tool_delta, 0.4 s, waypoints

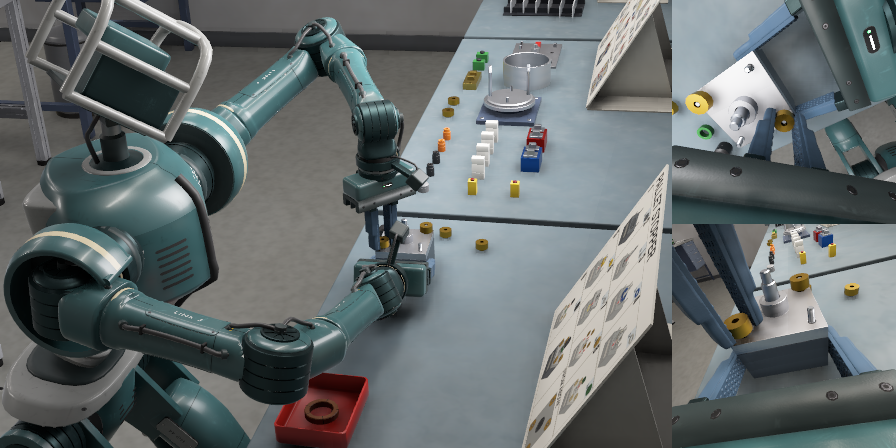R 47 916 1610, 22 29 93, 97 0 -23, 84. L 16 870 1617, 0 100 0, -85 0 -53, 20. Base. Camera 943, -3 46 89, 100 7 0

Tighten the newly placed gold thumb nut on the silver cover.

R500500500500500500490 L501500500500500501515 B500500500
